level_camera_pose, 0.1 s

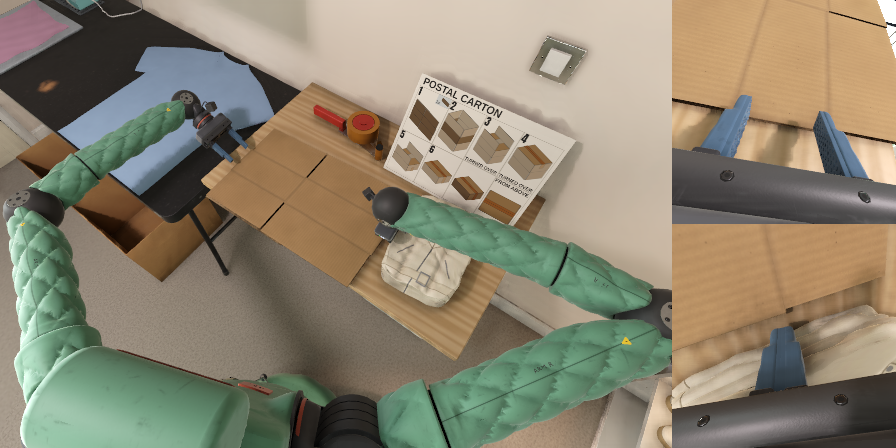R 147 867 471, 18 95 26, 54 -31 78, 0. L -343 873 764, 71 50 -50, -57 0 -82, 60. Camera 1703, -2 87 49, 100 2 0
R537717368518595526554469578000 L414718441571550450443500418060

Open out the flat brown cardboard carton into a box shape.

R539717367518595526554469578000
